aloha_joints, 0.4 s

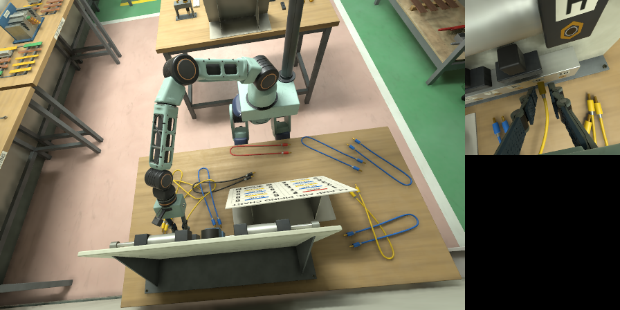R joints 69 55 43 81 -24 32 -29, 599 -394 81, 50 1 -87, 0 -100 -1, 26. Torso joints 370. Base. Camera 737 -106 967, -46 -6 -89, 8 99 -11
[1.201, 0.966, 0.753, 1.416, -0.412, 0.559, -0.510, 0.19, 0.370, 0.000, 0.000, 0.000]

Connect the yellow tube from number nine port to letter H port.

[1.251, 0.826, 0.706, 1.563, -0.371, 0.480, -0.387, 0.19, 0.370, 0.000, 0.000, 0.000]
